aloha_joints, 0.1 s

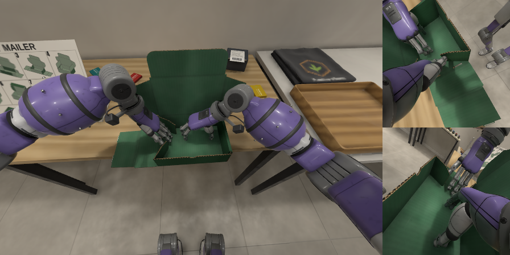R joints 66 30 -48 102 70 -74 -39, 451 -26 797, 0 1 -100, 5 100 1, 80, tips 15 -2 125, 23 93 126, 7 94 125, -10 40 65. L joints 84 47 -65 112 70 -91 -21, 425 176 833, -9 50 -86, -15 85 50, 29, tips 55 -104 74, 27 -144 97, 5 -154 102, -17 -144 99. Torso joints 392. Base. Head 0 55. Camera 170 0 1261, 57 0 -82, 0 -100 0
[1.465, 0.819, -1.129, 1.961, 1.223, -1.581, -0.366, 0.31, 0.055, -0.104, 0.074, 0.027, -0.144, 0.097, 0.005, -0.154, 0.102, -0.017, -0.144, 0.099, 1.153, 0.530, -0.837, 1.772, 1.230, -1.292, -0.679, 0.83, 0.015, -0.002, 0.125, 0.023, 0.093, 0.126, 0.007, 0.094, 0.125, -0.010, 0.040, 0.065, 0.392, 0.000, 0.000, 0.000, 0.000, 0.959]

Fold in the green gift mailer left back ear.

[1.435, 0.911, -1.109, 2.026, 1.242, -1.561, -0.385, 0.31, 0.055, -0.104, 0.075, 0.027, -0.143, 0.097, 0.005, -0.154, 0.102, -0.018, -0.146, 0.096, 1.149, 0.527, -0.843, 1.761, 1.223, -1.289, -0.685, 0.83, 0.015, 0.000, 0.125, 0.023, 0.094, 0.126, 0.006, 0.095, 0.125, -0.010, 0.040, 0.065, 0.392, 0.000, 0.000, 0.000, 0.003, 0.957]
